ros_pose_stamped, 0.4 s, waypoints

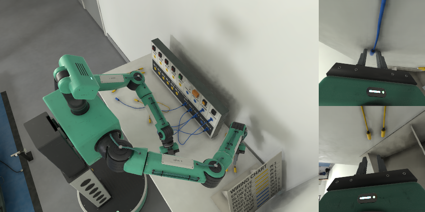R 584 -554 906, -47 -43 -77, 67 -74 0, 30. L 343 -316 816, -25 -59 -77, 92 -39 0, 29. Base. Camera -26 -627 2127, 37 43 -82, 77 -64 0
right_pose: {position: {x: 0.5838, y: -0.5541, z: 0.9062}, orientation: {x: 0.877, y: 0.340, z: -0.318, w: 0.121}}
right_gripper: {position: 0.0299}
left_pose: {position: {x: 0.3432, y: -0.3158, z: 0.8156}, orientation: {x: 0.783, y: 0.518, z: -0.286, w: 0.188}}
left_gripper: {position: 0.0286}
base: {forward: 0.0000, left: 0.0000, turn_left: 0.000}

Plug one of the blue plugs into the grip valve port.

right_pose: {position: {x: 0.5838, y: -0.5543, z: 0.9060}, orientation: {x: 0.877, y: 0.340, z: -0.318, w: 0.121}}
left_pose: {position: {x: 0.3428, y: -0.3154, z: 0.8156}, orientation: {x: 0.784, y: 0.519, z: -0.286, w: 0.187}}
left_gripper: {position: 0.0225}
